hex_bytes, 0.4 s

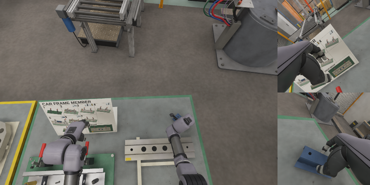R 321 951 234, 0 100 0, 83 0 55, 21, tips 15 20 124, 22 68 126, 5 44 63, -12 42 56, -28 39 52. L -281 723 119, 0 100 0, 0 0 -100, 44, tips 15 -17 124, 23 -76 125, 5 -76 125, -11 -40 66, -27 -37 59. Base. Head 0 64. Camera 985, 0 90 44, 100 0 0

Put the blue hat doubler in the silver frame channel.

8007FD7C2800800800F038008008008008008008008008008008008008008008008008008008008008008B2800800800800800800800800800800800800800800800800800800800800
